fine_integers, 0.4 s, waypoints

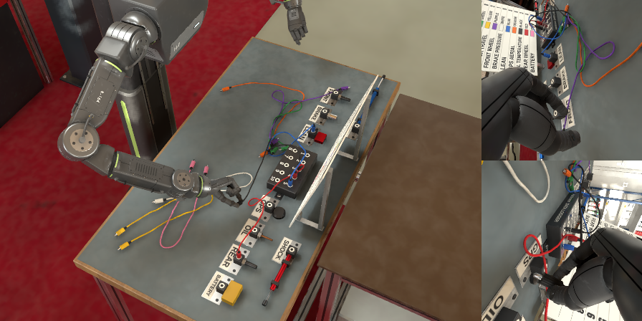R 451 -313 76, 78 -5 -62, 6 100 0, 2, tips 12 29 105, 13 50 106, 6 37 56, -8 35 50, -18 34 45. L 344 383 144, 32 12 -94, -37 93 0, 12, tips 12 -22 105, 13 -57 105, 5 -37 62, -8 -34 55, -18 -33 50. Base. Camera 902 -1080 1381, -31 54 -78, 89 46 -3
45137,-31280,7620,697,22424,-302,166,1177,2903,10461,1323,4970,10581,551,3688,5559,-804,3486,4967,-1780,3418,4529,34394,38269,14365,-5220,27452,891,1161,1243,-2247,10471,1288,-5654,10545,544,-3683,6246,-836,-3365,5532,-1803,-3267,4999,0,0,0

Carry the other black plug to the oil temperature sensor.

51721,-35138,6781,2181,19359,-1532,0,1403,3536,10303,1415,4286,10375,541,3676,5618,-809,3539,4909,-1725,3366,4563,34383,38290,14630,-5222,27449,895,1210,1240,-2247,10458,1227,-5738,10554,562,-3682,6233,-791,-3373,5501,-1790,-3267,5006,-11,11,-4
